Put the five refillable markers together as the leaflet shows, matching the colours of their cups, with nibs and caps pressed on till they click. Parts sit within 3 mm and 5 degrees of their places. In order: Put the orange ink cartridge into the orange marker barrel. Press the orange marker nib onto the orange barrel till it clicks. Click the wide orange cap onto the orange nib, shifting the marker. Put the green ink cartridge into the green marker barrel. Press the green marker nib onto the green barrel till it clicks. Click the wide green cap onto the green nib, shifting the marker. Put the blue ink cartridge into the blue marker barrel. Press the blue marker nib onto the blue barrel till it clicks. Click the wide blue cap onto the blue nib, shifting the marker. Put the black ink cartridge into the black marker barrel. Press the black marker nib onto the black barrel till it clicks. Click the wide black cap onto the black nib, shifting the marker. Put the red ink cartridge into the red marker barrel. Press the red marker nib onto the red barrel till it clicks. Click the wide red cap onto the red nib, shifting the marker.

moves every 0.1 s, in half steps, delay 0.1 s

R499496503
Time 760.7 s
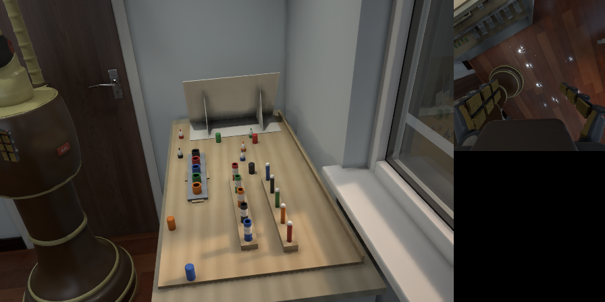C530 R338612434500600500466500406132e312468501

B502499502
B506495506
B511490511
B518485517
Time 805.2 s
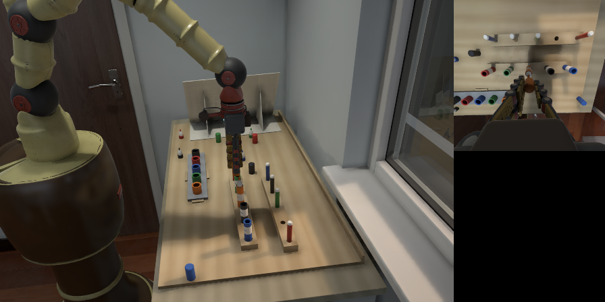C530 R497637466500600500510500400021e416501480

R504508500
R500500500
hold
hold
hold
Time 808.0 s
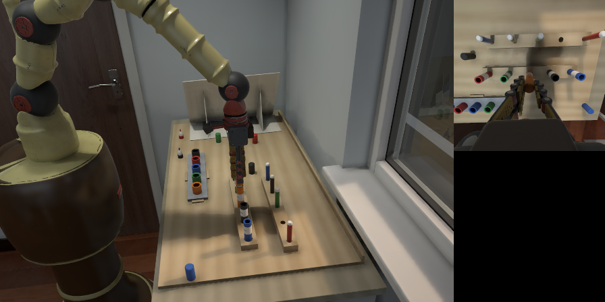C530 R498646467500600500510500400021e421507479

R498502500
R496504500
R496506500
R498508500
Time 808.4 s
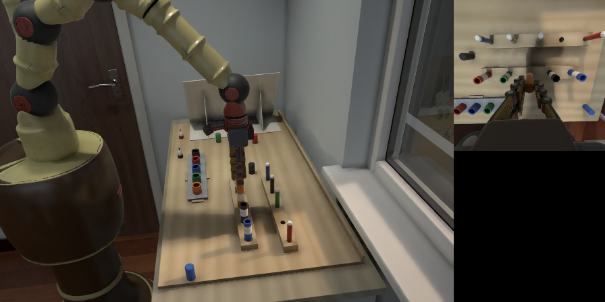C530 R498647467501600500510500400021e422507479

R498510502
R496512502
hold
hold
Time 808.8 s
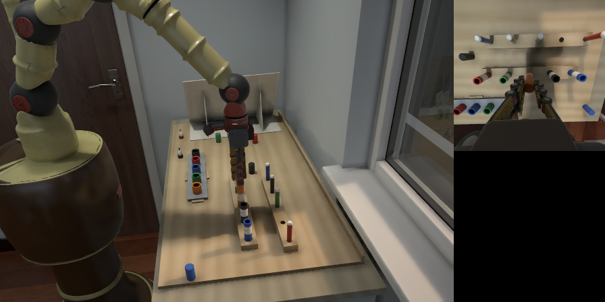C530 R498648467501600500510500400021e422508479

hold
hold
R494512500
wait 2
R494508500
R494502500
R494498500
R494492502
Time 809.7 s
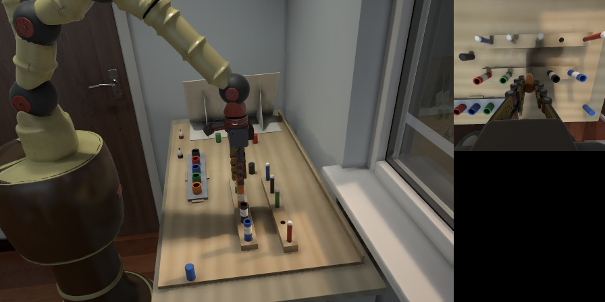C530 R498648467501600500510500400021e422507479

R494488502
R496484500
hold
R498492500
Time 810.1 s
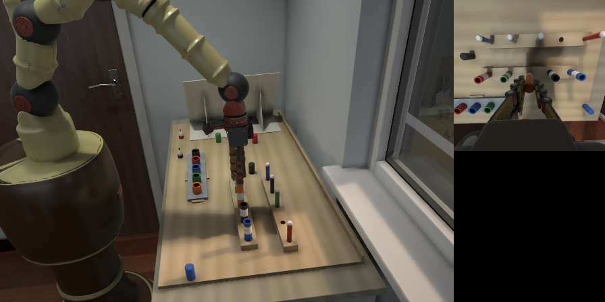C530 R498646467501600500510500400021e421506479

hold
hold
hold
hold
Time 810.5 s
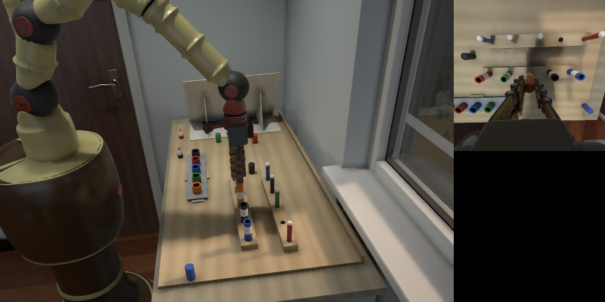C530 R498646467501600500510500400021e421506479

hold
R498488500
R498478500
R498464502
R494454504
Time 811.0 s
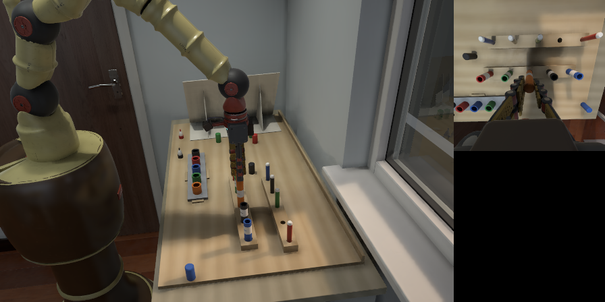C530 R498643467501600500510500400021e420505480

R480446511
R463448521
R447464532
R438484540
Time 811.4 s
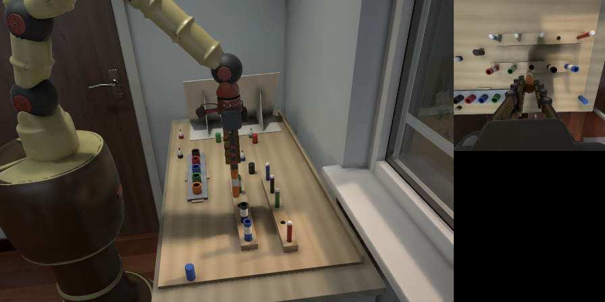C530 R493633470501600500510500400021e413499481

R434496544
R434496544
R434496544
R432496541
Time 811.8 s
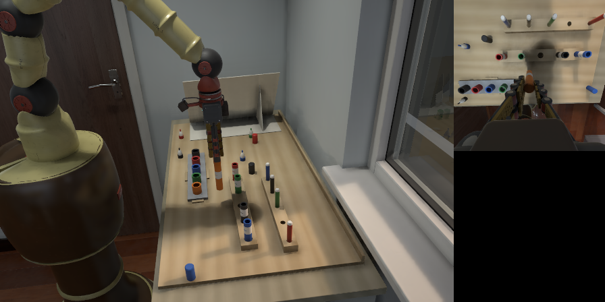C530 R480633479501600500510499400021e404493486

R434496540
R436496540
R445500534
R455504526
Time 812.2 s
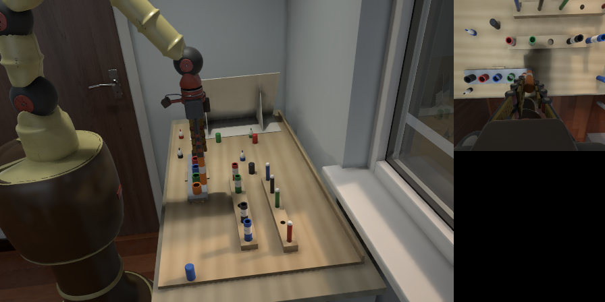C530 R466633487501600500510499400021e394489490

R469506517
R482508511
R490504504
hold
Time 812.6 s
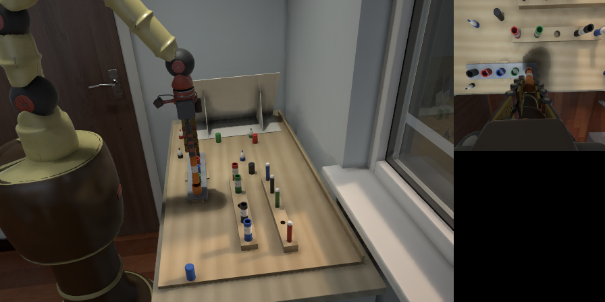C530 R461635491501600500510500400021e391488491

R498496498
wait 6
R498498498
R498498496
hold
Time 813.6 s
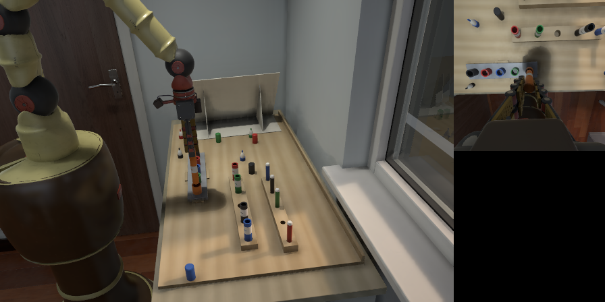C530 R461635491500600500510500400021e391488491

hold
hold
R498500500
R498502500
R498506498
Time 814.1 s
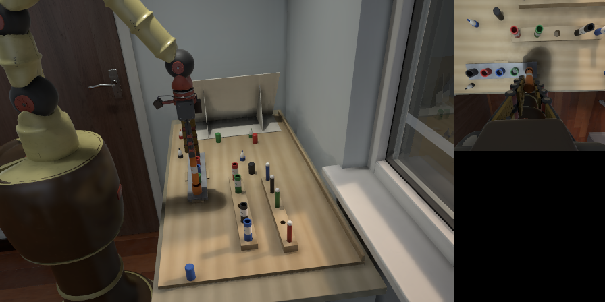C530 R461635491501600500510500400021e391488491

R498510498
R498516498
R498518498
R498518498
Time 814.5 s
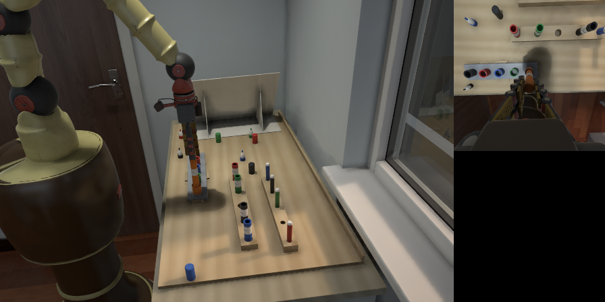C530 R461638491500600500510500400021e393489491

R498518500
R498516500
R498514498
R498508498
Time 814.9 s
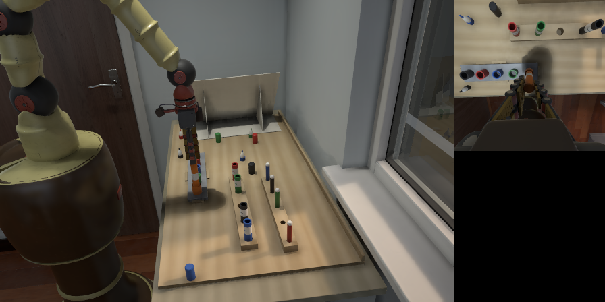C530 R461642491500600500510500400021e397491491

R498504498
R498500500
hold
hold
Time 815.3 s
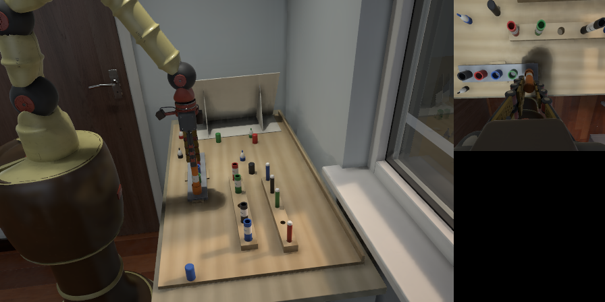C530 R461644491500600500510500400021e397492491

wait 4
R496500498
R496502498
R496502498
R498500498
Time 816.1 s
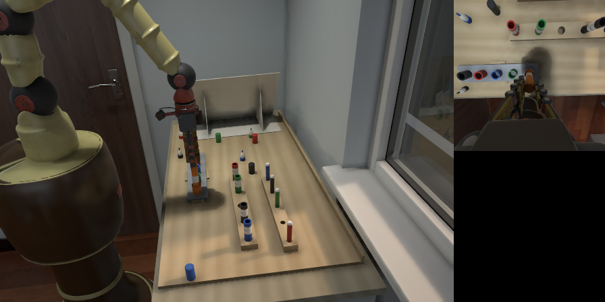C530 R461644491500600500510500400021e398492491

R498500498
hold
hold
R498500500500500500515
R498500500500500500513
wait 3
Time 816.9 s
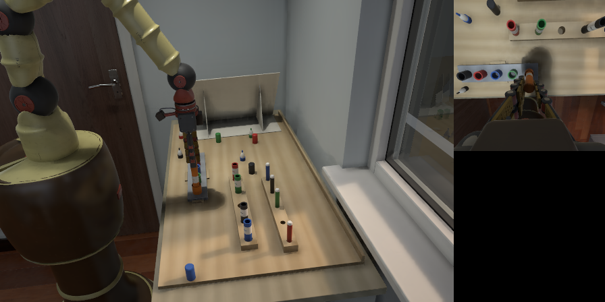C530 R461645491500600500510500400021e398492491

R498500498
hold
hold
hold
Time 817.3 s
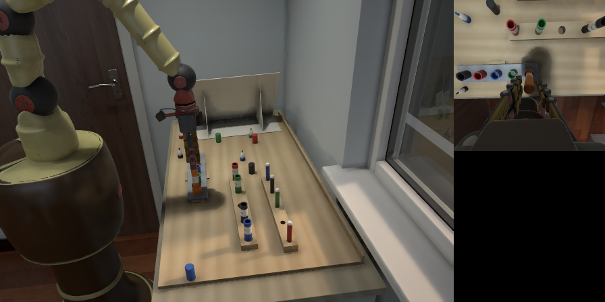C530 R461645491500600500510500400035e398492491

hold
R498490500
R498482500
R498470498
R498460498
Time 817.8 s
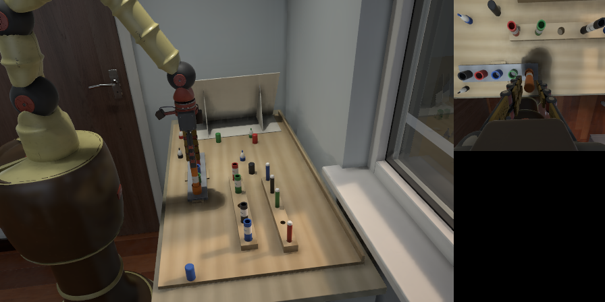C530 R461643491501600500510500400035e397492491

R502448496
R512444492
R537456481
R561476470
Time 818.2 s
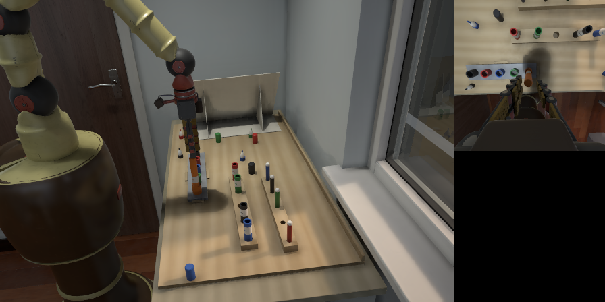C530 R463633490501600500510500400035e391488491

R577494463
R579504463
R575508463
R573508465
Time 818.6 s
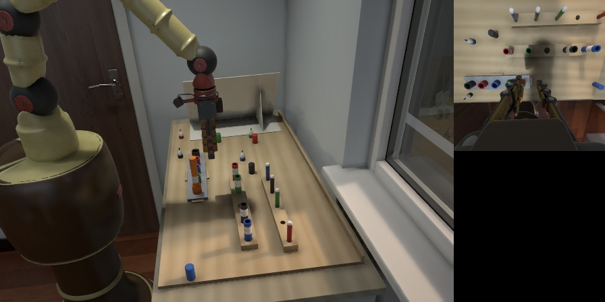C530 R479632483500600500510500400035e401491488

R573506465
R575506465
R577506465
R575508465
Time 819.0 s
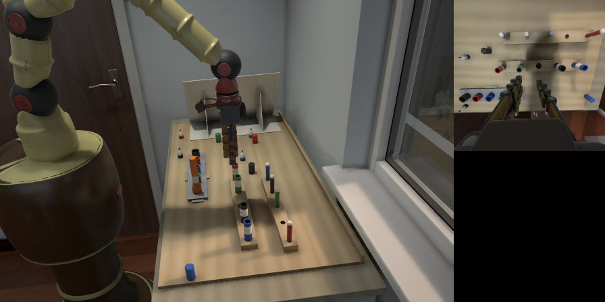C530 R495634475500600500510500400035e413498485

R577506465
R575508465
R575510465
R573514467
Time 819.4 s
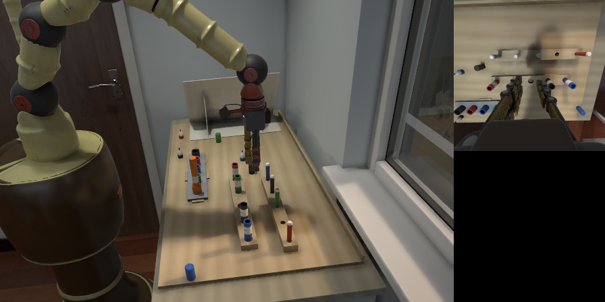C530 R514637467499600500510500400035e428510480

R565528470
R551546476
R531556485
R514558493
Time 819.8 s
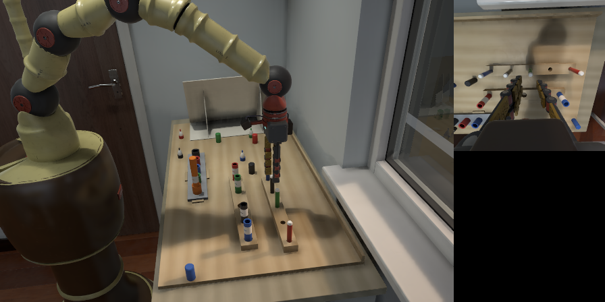C530 R525644462499600500510500400035e436519477

R502550498
R498540502
R498526504
R498518504
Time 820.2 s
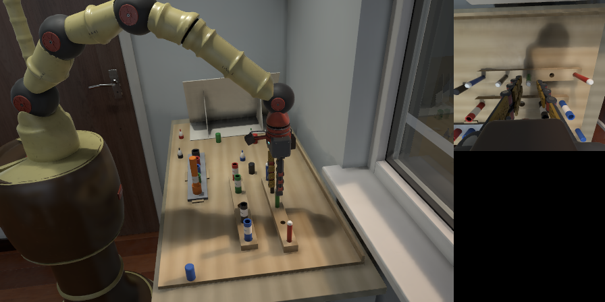C530 R526655461500600500510500400035e440526476

hold
hold
hold
hold
hold
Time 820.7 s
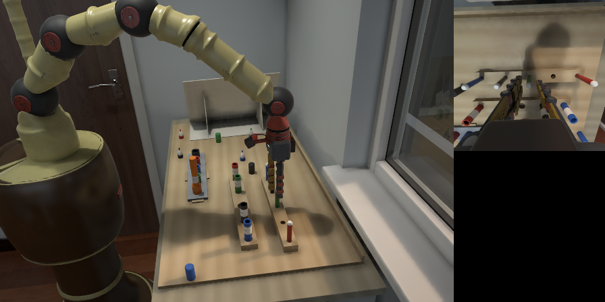C530 R526657462500600500510500400035e441528476

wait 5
R498496502
hold
hold
R496496502500500500474
hold
hold
hold
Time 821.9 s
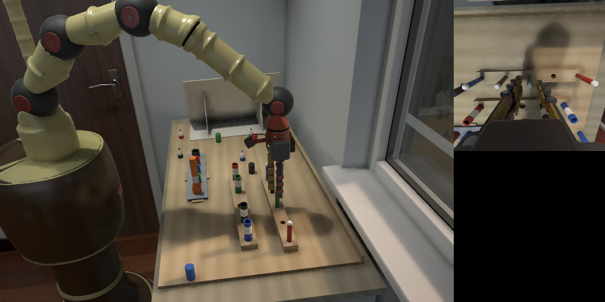C530 R526657462500600500510500400034e441528476

hold
hold
hold
hold
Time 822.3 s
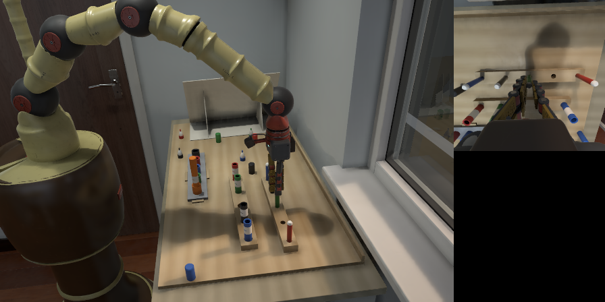C530 R526657462500600500510500400012e441528476

hold
R498496500500500500495
hold
hold
R498496502
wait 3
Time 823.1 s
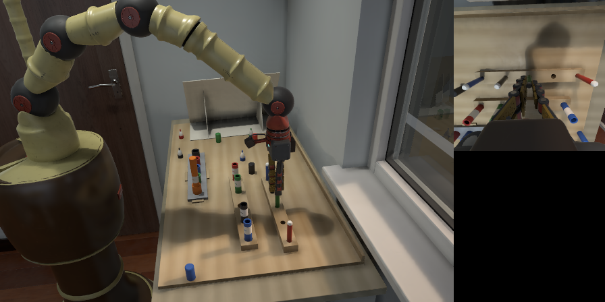C530 R526657462500600500510500400012e441528476

hold
R498488502
R498478502
R498462502
R498448500
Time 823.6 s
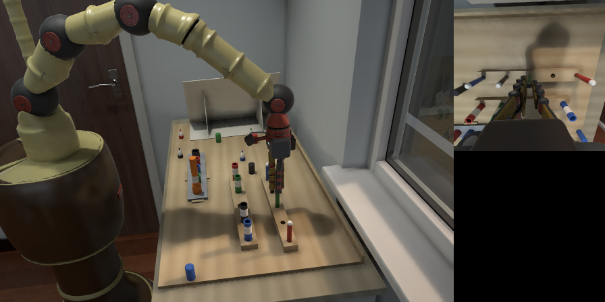C530 R526654462500600500510500400012e440527476

R498432500
R496422502
R488416510
R473420521
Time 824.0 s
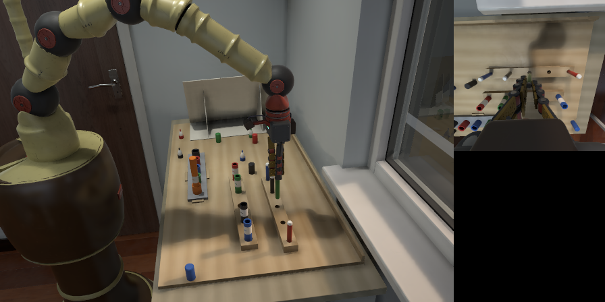C530 R526640462501600500510500400012e436520477

R455442538
R436468552
R428488557
R428494557
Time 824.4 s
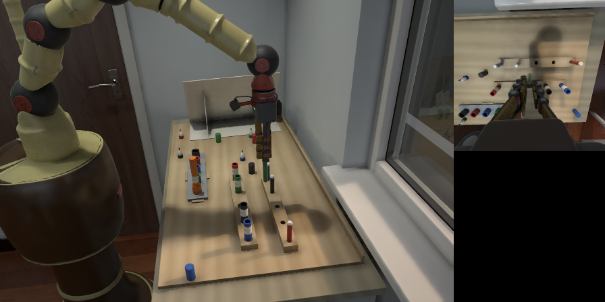C530 R516631470501600500510500400012e427509481

R430498555
R434500552
R444502542
R457506532
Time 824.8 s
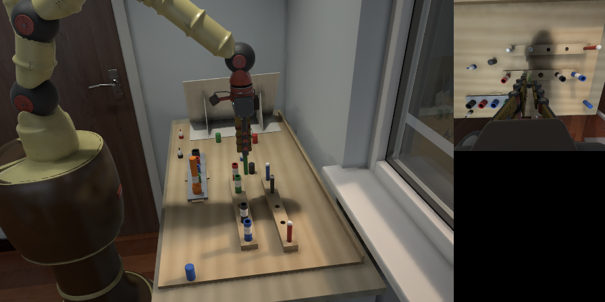C530 R501631482501600500510500400012e416500487

R469508521
R481508513
R490504506500500500500
hold
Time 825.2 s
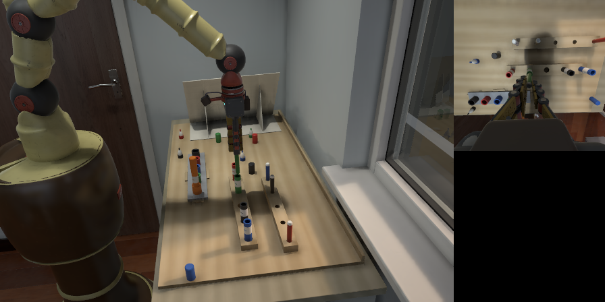C530 R497633486500600500510500400012e414499489

hold
hold
R498496498
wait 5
R498498498
hold
hold
hold
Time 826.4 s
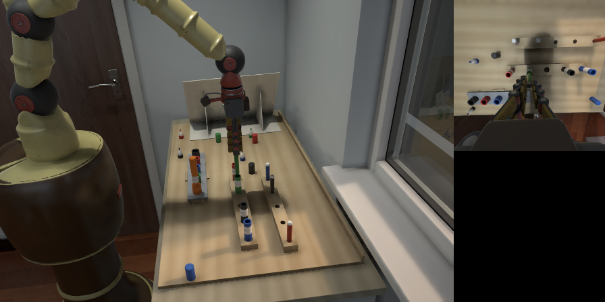C530 R497633485500600500510500400012e414499489

R496498498
R496502496
R496504496
R498506498
R498506500
R498508500
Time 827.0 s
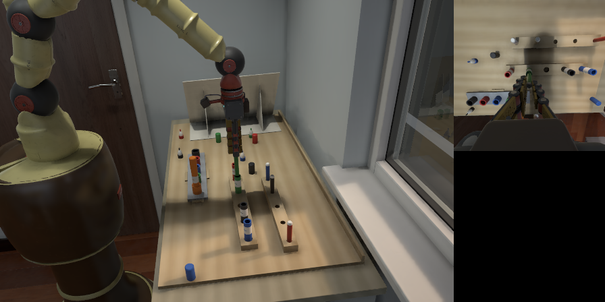C530 R496635485500600500510500400012e415500489

R498510500
R498514498
R498516498
R498520498
